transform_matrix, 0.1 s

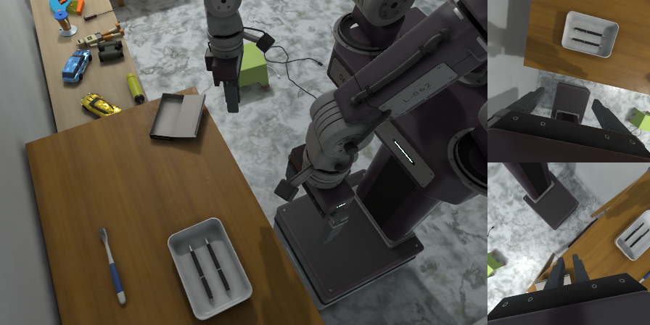R 384 -199 953, -2 11 -99, 52 85 8, 20. L 372 105 967, 0 0 -100, 0 -100 0, 110. Camera 605 312 1598, -23 -47 -85, -90 43 0
right matrix: -0.852 0.523 -0.022 0.384 0.518 0.848 0.112 -0.199 0.077 0.084 -0.993 0.953; gripper: 0.020
left matrix: 1.000 -0.001 0.004 0.372 -0.001 -1.000 -0.005 0.105 0.004 0.005 -1.000 0.967; gripper: 0.110

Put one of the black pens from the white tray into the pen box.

right matrix: -0.760 0.650 -0.010 0.410 0.641 0.751 0.157 -0.161 0.110 0.113 -0.987 0.938
left matrix: 1.000 -0.001 -0.001 0.368 -0.001 -1.000 0.000 0.110 -0.001 0.000 -1.000 0.967
